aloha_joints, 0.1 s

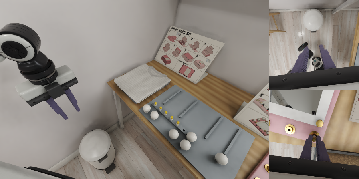R joints 39 95 -79 53 -60 61 -101, 213 -766 56, 0 0 -100, 79 -61 0, 13. L joints 101 77 -93 133 97 -94 -64, 319 303 224, 0 0 -100, 86 -51 0, 36. Torso joints 379. Base. Camera 148 19 588, 67 16 -73, 23 -97 0
[1.769, 1.351, -1.627, 2.325, 1.696, -1.641, -1.123, 0.28, 0.676, 1.652, -1.385, 0.928, -1.046, 1.067, -1.764, 0.10, 0.379, 0.000, 0.000, 0.000]

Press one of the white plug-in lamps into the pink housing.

[1.769, 1.351, -1.627, 2.325, 1.696, -1.641, -1.123, 0.28, 0.673, 1.647, -1.389, 0.924, -1.042, 1.061, -1.765, 0.00, 0.378, 0.000, 0.000, 0.000]
